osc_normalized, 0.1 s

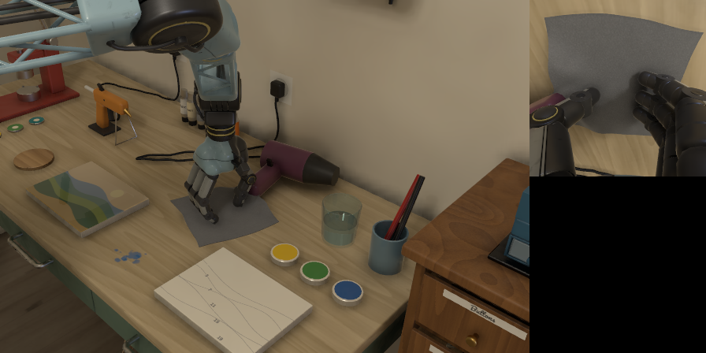R 775 -27 774, 0 0 -100, -96 28 0, 52, tips 0 -38 176, 30 37 178, 0 36 178, -30 36 178. Camera 40 -830 1534, 62 57 -53, 69 -73 2

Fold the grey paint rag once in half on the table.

[0.013, -0.001, 0.000, 0.000, 0.000, 0.000, 0.44, 0.000, 0.000, 0.000, 0.000, 0.000, 0.000, 0.000, 0.000, 0.000, 0.000, 0.000, 0.000]
